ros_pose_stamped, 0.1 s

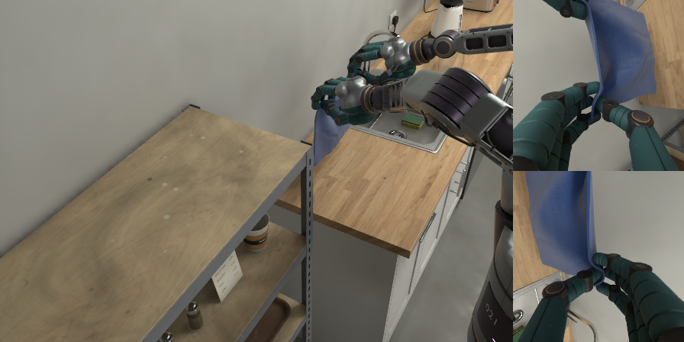R 141 -1028 1313, 64 -59 -50, 36 -34 87, 2, tips 0 -8 231, 37 0 231, 0 22 236, -37 6 231. L 317 -857 1311, 33 -80 -50, -19 46 -87, 0, tips 0 4 229, 37 -6 231, 0 -23 237, -37 -5 231. Camera 805 569 2309, -12 -75 -65, -98 21 -6
right_pose: {position: {x: 0.1413, y: -1.0279, z: 1.3127}, orientation: {x: 0.793, y: 0.345, z: 0.201, w: 0.460}}
right_gripper: {position: 0.0018}
right_thumb: {thumb_x: 0.0000, thumb_y: -0.0085, thumb_z: 0.2305}
right_index: {index_x: 0.0368, index_y: -0.0003, index_z: 0.2305}
right_middle: {middle_x: 0.0000, middle_y: 0.0216, middle_z: 0.2360}
right_ring: {ring_x: -0.0368, ring_y: 0.0057, ring_z: 0.2310}
left_pose: {position: {x: 0.3165, y: -0.8573, z: 1.3112}, orientation: {x: -0.170, y: 0.849, z: -0.491, w: 0.099}}
left_gripper: {position: 0.0000}
left_thumb: {thumb_x: 0.0000, thumb_y: 0.0045, thumb_z: 0.2286}
left_index: {index_x: 0.0368, index_y: -0.0057, index_z: 0.2315}
left_middle: {middle_x: 0.0000, middle_y: -0.0234, middle_z: 0.2367}
left_ring: {ring_x: -0.0368, ring_y: -0.0055, ring_z: 0.2310}

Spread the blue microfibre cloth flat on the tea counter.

right_pose: {position: {x: 0.1408, y: -1.0281, z: 1.3128}, orientation: {x: 0.793, y: 0.345, z: 0.201, w: 0.460}}
right_gripper: {position: 0.0000}
right_thumb: {thumb_x: 0.0000, thumb_y: 0.0065, thumb_z: 0.2231}
right_index: {index_x: 0.0369, index_y: -0.0010, index_z: 0.2302}
right_middle: {middle_x: 0.0000, middle_y: 0.0055, middle_z: 0.2304}
right_ring: {ring_x: -0.0369, ring_y: 0.0058, ring_z: 0.2309}
left_pose: {position: {x: 0.3168, y: -0.8568, z: 1.3115}, orientation: {x: -0.169, y: 0.849, z: -0.490, w: 0.099}}
left_thumb: {thumb_x: 0.0000, thumb_y: -0.0064, thumb_z: 0.2233}
left_index: {index_x: 0.0369, index_y: -0.0043, index_z: 0.2303}
left_middle: {middle_x: 0.0000, middle_y: -0.0058, middle_z: 0.2306}
left_ring: {ring_x: -0.0369, ring_y: -0.0054, ring_z: 0.2310}
